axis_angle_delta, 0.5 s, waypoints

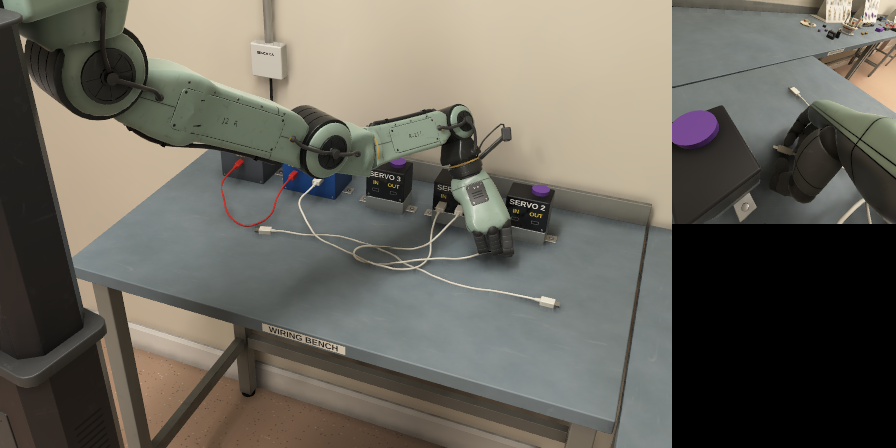R 727 -336 16, 35 -15 -93, -74 -64 -18, 13, tips 22 34 129, 23 79 131, 8 52 90, -13 48 79. Base. Camera -501 -726 861, 71 45 -54, 53 -85 0

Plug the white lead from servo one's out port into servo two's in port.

position: -1.2 -1.0 0.2; rotation: -0.14 0.16 0.98 2.4; gripper: 0.4; thumb: 0.0 0.7 -0.3; index: 0.1 -0.7 -0.3; middle: 0.0 0.0 -0.2; ring: 0.0 0.0 -0.1
base: 0.0 0.0 0.0
